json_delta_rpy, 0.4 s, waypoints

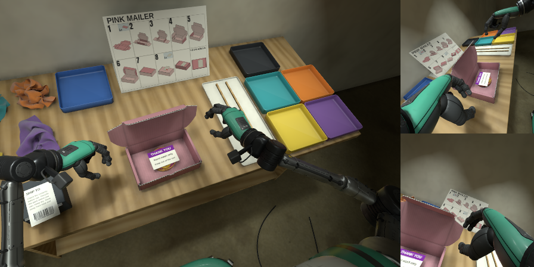R 544 -157 1029, 50 32 -80, 85 -5 52, 34, tips 15 22 124, 24 71 125, 6 71 125, -10 40 67, -21 39 60. L 511 186 989, -16 -29 -94, -73 68 -8, 28, tips 16 -27 124, 24 -69 125, 6 -71 125, -10 -40 65, -21 -39 59. Base. Camera 185 103 1654, 45 -29 -84, -35 -93 13

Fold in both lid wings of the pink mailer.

{"right": {"position": {"x": 67.9, "y": -25.5, "z": -5.7}, "rotation": {"roll": 10.2, "pitch": 20.3, "yaw": 7.6}, "thumb": {"thumb_x": -0.2, "thumb_y": -0.2, "thumb_z": 0.0}, "index": {"index_x": 0.0, "index_y": 0.8, "index_z": 0.2}, "middle": {"middle_x": 0.0, "middle_y": 0.1, "middle_z": 0.0}, "ring": {"ring_x": 0.0, "ring_y": 0.0, "ring_z": 0.2}, "little": {"little_x": 0.2, "little_y": 0.0, "little_z": 0.1}}, "left": {"position": {"x": 71.1, "y": -8.1, "z": 19.7}, "rotation": {"roll": -5.3, "pitch": 10.1, "yaw": 25.3}, "grip": 0.35, "thumb": {"thumb_x": -0.6, "thumb_y": 4.5, "thumb_z": 0.9}, "index": {"index_x": 0.3, "index_y": -2.9, "index_z": 0.3}, "middle": {"middle_x": 0.0, "middle_y": -0.4, "middle_z": 0.3}, "ring": {"ring_x": 0.0, "ring_y": -0.3, "ring_z": 1.5}, "little": {"little_x": 0.0, "little_y": 0.0, "little_z": 1.0}}, "base": {"forward": -0.1, "left": 0.0, "turn_left": 0.0}}
